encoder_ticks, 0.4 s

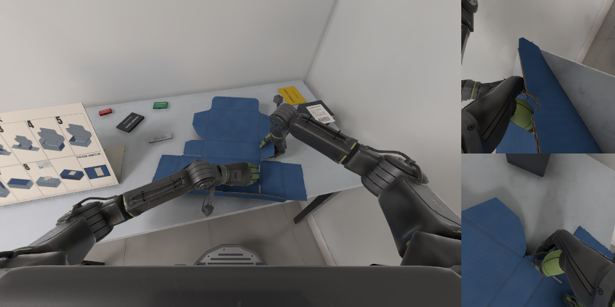R joints 54 30 -67 84 50 -86 140, 536 -137 828, 14 56 -82, 7 -83 -55, 0, tips 15 40 124, 20 51 124, 7 52 125, -12 52 122, -27 53 109. L joints 31 27 -66 109 32 -49 -35, 402 -35 814, 51 -6 -86, 7 100 -3, 96, tips 15 13 123, 21 -106 124, 5 -106 125, -13 -107 122, -28 -104 102. Torso joints 459. Base. Head 0 55. Camera 94 0 1417, 57 0 -82, 0 -100 0
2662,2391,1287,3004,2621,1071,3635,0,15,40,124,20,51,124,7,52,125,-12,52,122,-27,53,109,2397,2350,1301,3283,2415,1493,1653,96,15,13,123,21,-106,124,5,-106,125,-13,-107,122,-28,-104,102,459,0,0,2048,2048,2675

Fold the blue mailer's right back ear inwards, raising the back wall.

2633,2442,1282,3116,2545,1112,3676,0,20,76,102,20,33,115,5,41,119,-12,45,118,-27,53,109,2394,2351,1295,3269,2419,1501,1646,89,22,8,125,26,-106,124,5,-106,125,-13,-107,122,-28,-104,102,459,0,0,2048,2049,2675
